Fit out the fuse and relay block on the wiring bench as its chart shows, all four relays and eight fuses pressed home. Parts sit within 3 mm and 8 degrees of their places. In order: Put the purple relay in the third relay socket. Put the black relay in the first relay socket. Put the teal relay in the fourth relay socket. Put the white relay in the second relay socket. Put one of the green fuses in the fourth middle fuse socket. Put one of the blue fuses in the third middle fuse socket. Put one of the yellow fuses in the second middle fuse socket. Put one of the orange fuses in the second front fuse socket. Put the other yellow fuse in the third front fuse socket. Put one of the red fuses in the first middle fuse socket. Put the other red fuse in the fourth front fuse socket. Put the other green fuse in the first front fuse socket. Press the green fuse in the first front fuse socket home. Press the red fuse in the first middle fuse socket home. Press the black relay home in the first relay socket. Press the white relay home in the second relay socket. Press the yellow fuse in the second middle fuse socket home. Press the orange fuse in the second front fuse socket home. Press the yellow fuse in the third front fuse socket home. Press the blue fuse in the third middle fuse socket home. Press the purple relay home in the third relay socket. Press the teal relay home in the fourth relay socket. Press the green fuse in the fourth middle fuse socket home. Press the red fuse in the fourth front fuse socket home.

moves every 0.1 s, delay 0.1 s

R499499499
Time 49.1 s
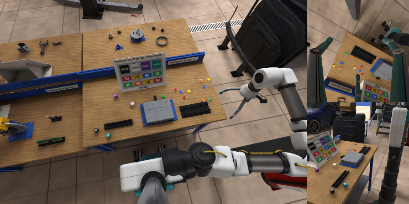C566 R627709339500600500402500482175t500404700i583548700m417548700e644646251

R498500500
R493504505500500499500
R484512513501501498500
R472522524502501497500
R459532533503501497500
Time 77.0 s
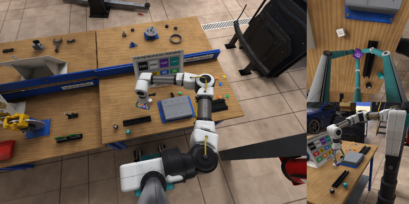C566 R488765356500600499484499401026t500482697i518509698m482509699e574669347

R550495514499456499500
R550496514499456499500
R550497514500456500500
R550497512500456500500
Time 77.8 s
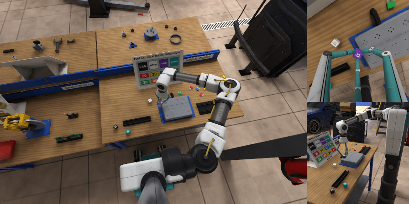C566 R521764365501600499574499433026t500482697i518509698m482509699e600665336

R550498514499455499500e531494478
R550499514500456499500e528494478
R548500513500458500500
R545501511500461500500
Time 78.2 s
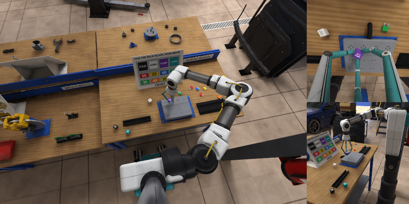C566 R538763370502600499597498478026t500482698i518509698m482510699e610663329

R539503509500470500500
R531504507500479500500i483496495
R520506505500488500500
R509508502
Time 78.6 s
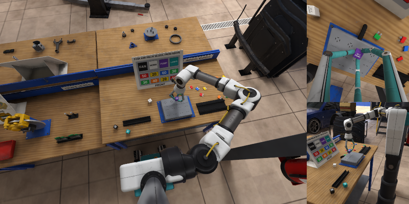C566 R551765374502600499599499515026t500483698i518509698m482510699e617663323

R502508499
R499507499
R498503499m518494494
hold
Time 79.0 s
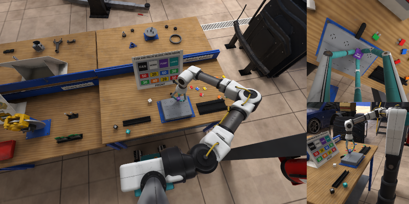C566 R554768375501600499598499520026t500483698i518510698m482510699e617664322

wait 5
R499499499m517495494
R500500500
R500502500
R500504499t500505498m518495494
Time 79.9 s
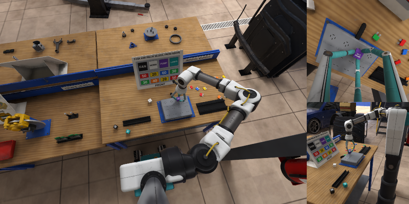C566 R554768375502600499598499520026t500483698i518510699m482510698e617665323

R499506499
R499506499m518495495
R499505499i483496495m517495495
R499503498t500504499
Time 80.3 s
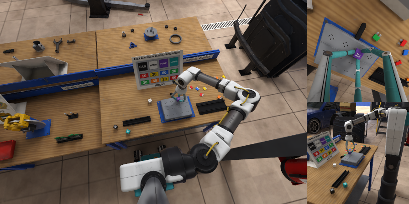C566 R554770375502600499598499520026t500483697i518510699m482510698e617665323

R499503498
hold
hold
hold
Rt500502500i492498498m509497498
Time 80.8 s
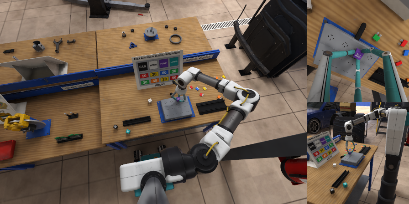C566 R554771376502600500598498520026t500483697i518510698m482510698e617666323

Rt500499500i500500501m500500501
Ri501500500m499500500
Rt500498500i501501500m499501500
Rt500498500i501501499m499502499
Rt500497500i502502500m498502500
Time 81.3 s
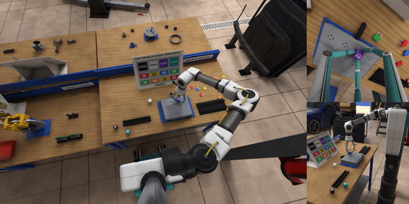C566 R554772375502600499598499520029t500482697i520511699m480511699e617666323

Rt500493501i505504500m495503500
Rt500492502
Rt500494502m496502501
Rt500497501
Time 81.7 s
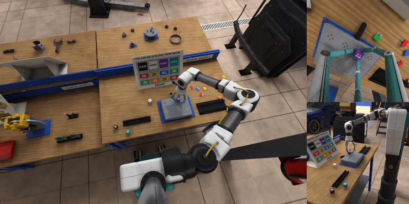C566 R554772375502600499598499520039t500476698i523514699m477514699e617666323

R499498499t500498500
R499497499i501500501
R499495499
R499493499
R499490499
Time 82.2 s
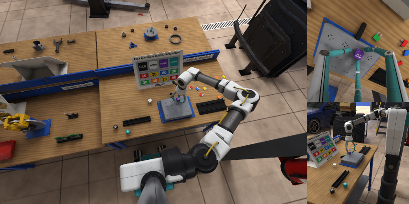C566 R554772375502600499598499520047t500470699i526515699m474515700e617666323

R499485498
R499481498
R499478498
R492480496500501500500t500498500i501501500m499501500
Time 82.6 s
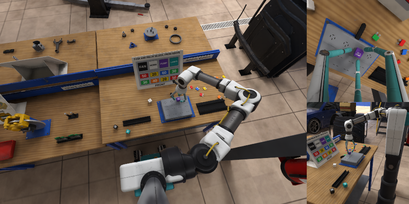C566 R554768375501600500598499520047t500470699i526515700m474515700e617664322

R478484490500502500500e494492507
R461489482500504500500e486495514
R446492475500506499500
R436494470500509500500
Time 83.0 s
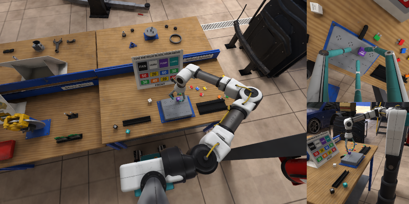C566 R548761373501600500598499518050t500469699i527516700m473516700e616661324

R429496467500510500500
R427498466500511500500
R426499466500511500500e454504531
R426500465500511500500e448504531
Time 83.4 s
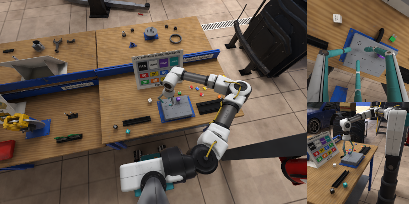C566 R527760363502600500600498507050t500468699i527516700m473516700e605662333

R425501465500511500500
R425502464500510501500
R425502465500510501500
R425504465500511501500
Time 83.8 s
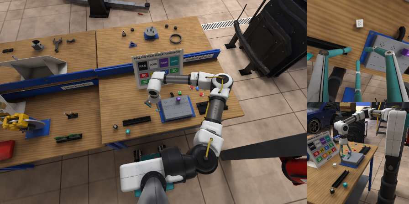C566 R503759352502600500600498495050t500468699i527516700m473516700e586662344

R424505467500511500500
R423505468501511500500
R423505467501511500500e425511506
R423505466501511501500e425510501
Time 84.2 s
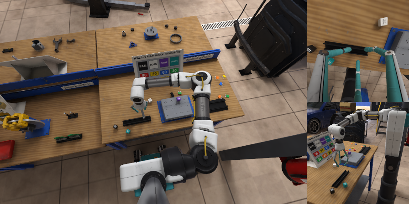C566 R478761341502600499598498483050t500468699i527516700m473516700e562666350

R423505466500511501500
R425509466500510501500
R425511467500510501500
R430514469501510501500
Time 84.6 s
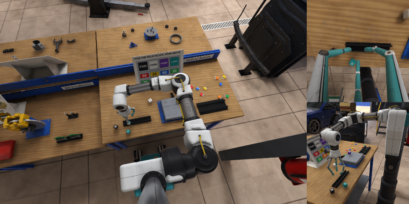C566 R454765331502600499596498470050t500468699i527516700m473516700e537671349

R438517472501509501500
R452518478501507501500
R468518485
R482514492
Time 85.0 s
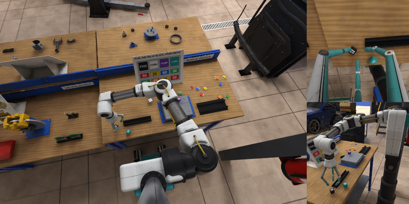C566 R433770322502600499592498461050t500468699i527516700m473516700e517677343

R492508496500501501500
hold
hold
hold
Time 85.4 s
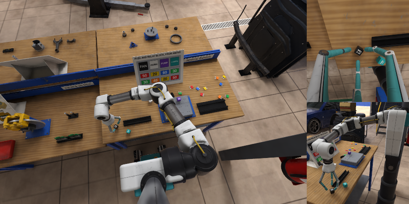C566 R429774320501600499591499459050t500468699i527516700m473516700e513679341

hold
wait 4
R501500499
hold
hold
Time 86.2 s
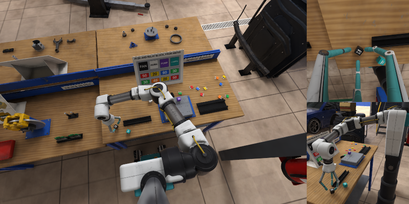C566 R429774320501600499591499459050t500468699i527516700m473516700e513679341

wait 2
R500503500501502500500
R501507500501504500500
R501512501500504500500
R501514501500503500500
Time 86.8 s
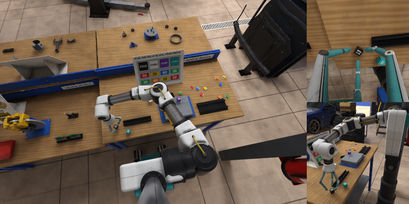C566 R429775320501600500590499457050t500468699i527516700m473516700e513680341

R500514500500502500500
R500512499t500503500i497498500m503498500
R499508498t500508500i492495500m507495500
R500505499t500512500i489494500m511494500
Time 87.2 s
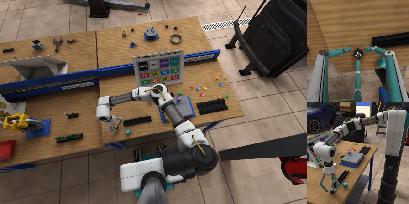C566 R430780321501600500589499455048t500469699i526515700m474515700e513683340

Rt500502499i497498499m503498499
R500501499t500505498i492496497m508496497
Rt500508497i487493495m513493495
Rt500512497i484491495m516492495
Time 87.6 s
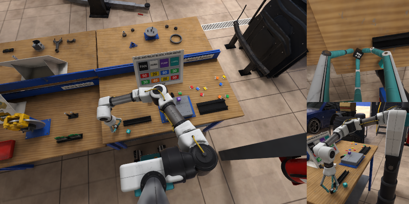C566 R430781321501600500589499455031t500478698i519510699m481510699e513683340

R500498499t500508498i485493495
R500495499
R500490499i485494495
R500485499
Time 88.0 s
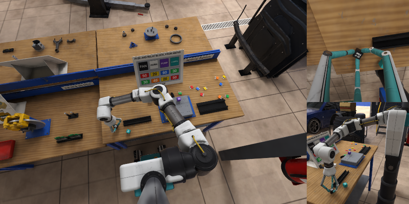C566 R430781321501600500589499455026t500482697i518508698m482509698e513683340

R500480499
R500478499
R500483499
hold
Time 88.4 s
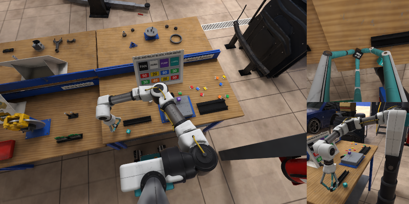C566 R430775321500600500589499455026t500482697i518509698m482509698e514680341

R500496499
hold
hold
hold
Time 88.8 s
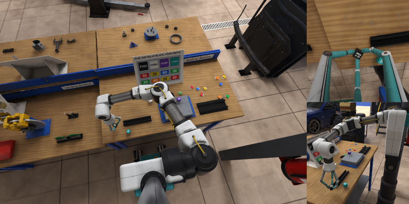C566 R430773321501600500589499455026t500482697i518509698m482509698e514679341

R506493502500503500500i484495495m516494495
R513487506500508500500
R526483512500517500500
R536483517500526500500
R547486521500534500500
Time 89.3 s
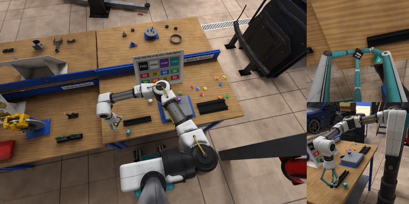C566 R433771322500600500587499450025t500482697i518509699m482509698e518677343

R553488524500539499500
R556489526500541499500
R556490526500542499500
R557493525500542500500
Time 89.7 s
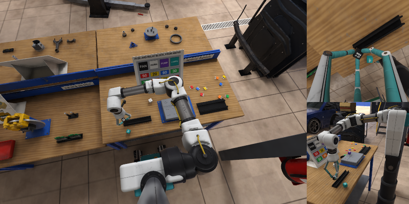C566 R450766330500600500557500418025t500483697i518509699m482509698e535675348

R557495525500543500500
R557497526500543500500
R557497526500543499500m517495495e560495496
R557496527499542499500e559494493
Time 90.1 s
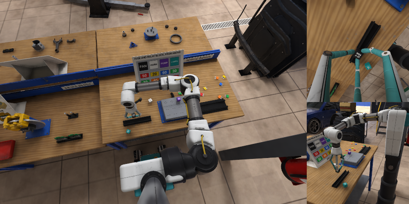C566 R468764339499600500512500401025t500482697i518509699m482509698e555674350

R557495527499542499500
R557496527500543500500
R558498527500543500500
R557499527500543499500
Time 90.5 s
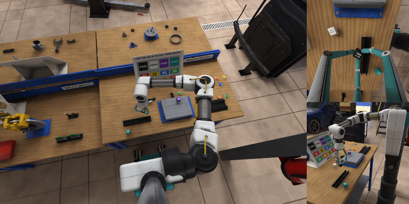C566 R487764349499600499464499407025t500483697i518509699m482509698e574673347

R556499527500542499500
R555499527500542499500
R555499527500542499500t500506499i483495495
R554499526500540500500e542495478
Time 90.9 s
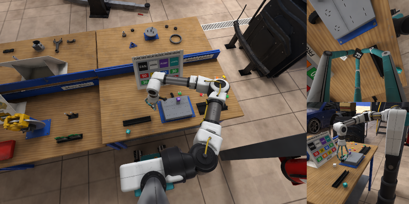C566 R505764358499600500424499434025t500483697i518509699m482509698e591672341

R550500524500537500500
R543502520501529500500
R534503516501520500500
R521506510500511499500
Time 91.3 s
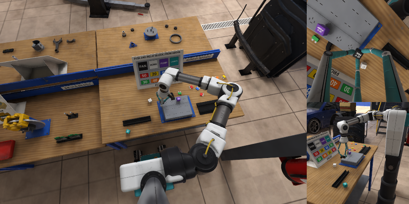C566 R522763367499600500404499472025t500483698i518509699m482509699e603670334

R510509505
R502508501
R499506500
R499503499501500500500
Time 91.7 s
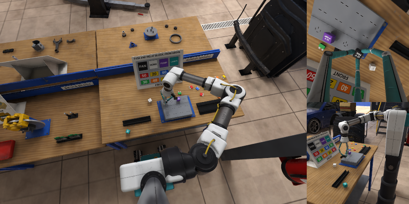C566 R527766369499600500402499482025t500483698i518509699m482509699e605671332

hold
hold
hold
hold
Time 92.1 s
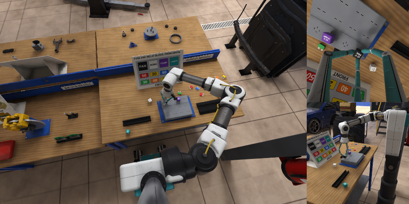C566 R527767370499600500402499482025t500483698i518509699m482509699e605671332

hold
hold
Rt500505498i482495495m518495495
hold
R499498498
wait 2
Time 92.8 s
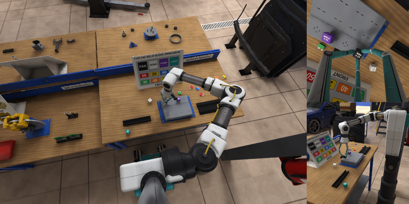C566 R527767369499600500402499482026t500483697i518510699m482510699e606671332

hold
R499499499m518495494
R500500500i482495494
R500502500
R499504499t500504499
R499506498
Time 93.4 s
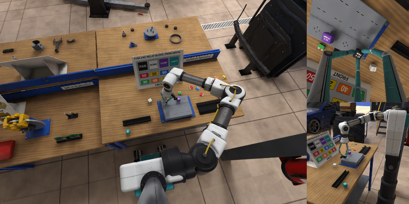C566 R528768370499600500402499482026t500483697i518510699m482510699e606671332

R499506498
hold
R499503499i483496495m517496495
hold
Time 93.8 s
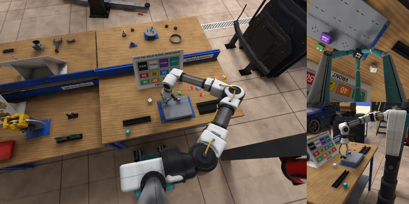C566 R528769370499600501402499482025t500483697i518510699m482510699e605672332

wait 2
Rt500503499i487497496m513497496
Rt500501500i496499499m504499499
Rt500499500i501500500m499500500
R500501498t500499500i501501500m499501500
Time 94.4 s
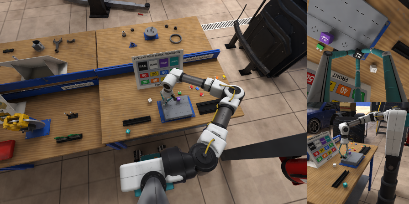C566 R528769370499600501402499482027t500483698i519510699m481510699e605673332

Rt500498500i501501500m499501500
Rt500497500i502502500m499501500
Rt500494500i505503500m496503500
Rt500492501i505503500m494504500
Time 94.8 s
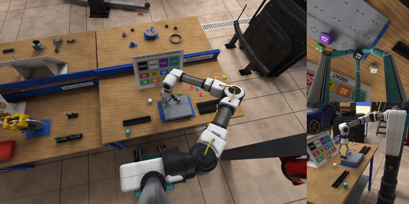C566 R528770370499600501402499482033t500480698i521512699m479511699e605673332

Rt500493501m496503500
R499499499t500496501
Rt500498501m500500501
R499498499i501501501
R499497499
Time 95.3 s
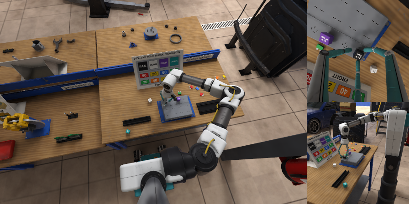C566 R528770370499600501402499482046t500471699i525514699m474515699e605673332

R499495499
R499492499
R499488499t500499500
R500483499
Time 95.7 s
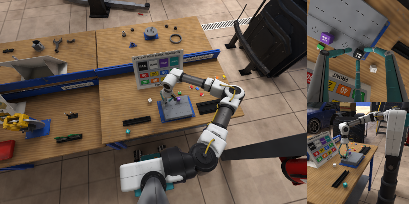C566 R528769370499600500402499482047t500471699i526515700m474515700e605672332

R500479499
R498477497500499500500t500499500i501501499m498501499
R488480489500497500500
R475485479501493500500t500499500m499501500e493493506
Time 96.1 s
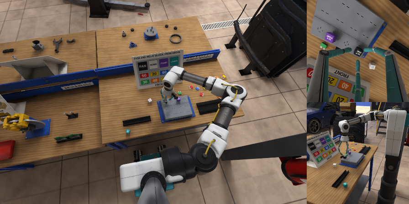C566 R528762369499600501402499481048t500469699i527515699m474515699e606670331

R461490468502487500500
R450494459504481500500
R443496452504477500500
R439498449505475500500
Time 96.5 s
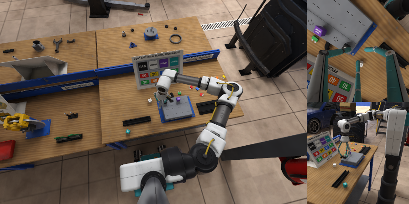C566 R515760360499600503406500466050t500469699i527516699m473516700e601669335

R437500448505474499500e451504525
R436502449505474499500e443504525
R436503449505474498500e436504524
R437504450505474498500e432506520
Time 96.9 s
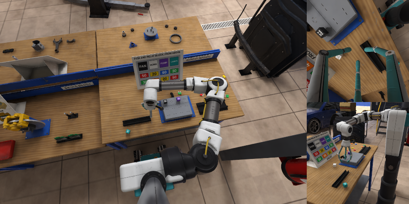C566 R495760344498600509420503441050t500469699i527516699m473516700e585670343

R439506449505474498500e428508515
R439508450506474498500e425509510
R440510451506474498500e421509505
R440513452506474497500
